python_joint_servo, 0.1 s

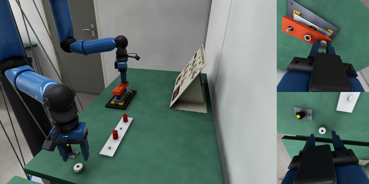R joints 35 -12 105 0 -92 -130, 308 -374 68, 0 0 -100, 100 9 0, 58. L joints -8 -7 106 0 -99 -167, 392 173 105, 0 1 -100, -9 100 1, 28. Torso joints 815. Base. Camera 556 -762 512, -7 88 -46, 100 7 -3
right.servo_j([0.607, -0.217, 1.824, -0.001, -1.608, -2.269])
right.gripper.move(0.058)
left.servo_j([-0.141, -0.115, 1.847, -0.006, -1.732, -2.912])
left.gripper.move(0.028)
torso.move(0.815)
base.move(0.000, 0.000, 0.000)

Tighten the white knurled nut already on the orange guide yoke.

right.servo_j([0.608, -0.218, 1.825, 0.000, -1.607, -2.271])
left.servo_j([-0.136, -0.117, 1.856, 0.001, -1.735, -2.916])
left.gripper.move(0.039)
